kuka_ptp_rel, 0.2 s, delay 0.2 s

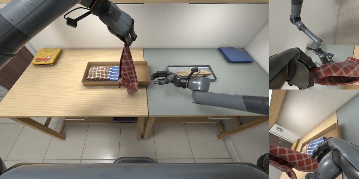R joints 46 75 -87 104 27 29 134, 526 -112 179, -22 97 -10, 93 18 -31, 38, tips 17 19 124, 26 74 125, 6 74 124, -13 40 67. L joints 67 58 -38 112 107 -72 -63, 548 33 393, 45 -20 -87, 48 88 4, 0, tips 18 -45 121, 25 -59 125, 6 -53 123, -14 -43 56. Torso joints 686. Base. Head 0 54. Camera 123 0 651, 58 0 -81, 0 -100 0

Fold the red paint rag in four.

R: PTP_REL {A1 -4.82, A2 -0.82, A3 5.75, A4 4.54, A5 4.14, A6 -7.26, A7 -1.84}
R: GRIP(39.9)
